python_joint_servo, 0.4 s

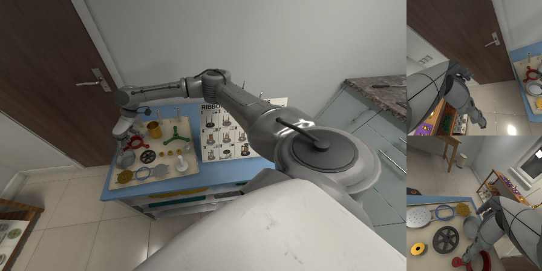R joints 73 34 -71 86 108 -62 -50, 620 15 112, -4 -1 -100, -31 95 0, 73, tips 9 -10 133, 16 112 134, 7 47 80, -11 44 71. L joints 62 69 -19 124 75 -107 57, 583 315 465, 0 0 -100, -100 0 0, 104, tips 9 10 133, 25 -112 135, 7 -113 135, -11 -113 131. Torso joints 747. Base. Head -35 50. Camera 120 -43 640, 52 -37 -77, -57 -82 0
right.servo_j([1.270, 0.586, -1.238, 1.493, 1.891, -1.084, -0.878])
right.gripper.move(0.073)
right.move_thumb(0.009, -0.010, 0.133)
right.move_index(0.016, 0.112, 0.134)
right.move_middle(0.007, 0.047, 0.080)
right.move_ring(-0.011, 0.044, 0.071)
left.servo_j([1.081, 1.209, -0.325, 2.170, 1.313, -1.861, 0.993])
left.gripper.move(0.104)
left.move_thumb(0.009, 0.010, 0.133)
left.move_index(0.025, -0.112, 0.135)
left.move_middle(0.007, -0.113, 0.135)
left.move_ring(-0.011, -0.113, 0.131)
torso.move(0.747)
base.move(0.000, 0.000, 0.000)
head.move(-0.611, 0.880)

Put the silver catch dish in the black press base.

right.servo_j([1.266, 0.399, -1.259, 1.304, 1.847, -1.063, -0.985])
right.move_thumb(0.008, -0.010, 0.133)
right.move_index(0.016, 0.112, 0.135)
left.servo_j([1.083, 1.208, -0.326, 2.172, 1.314, -1.862, 0.997])
head.move(-0.609, 0.879)
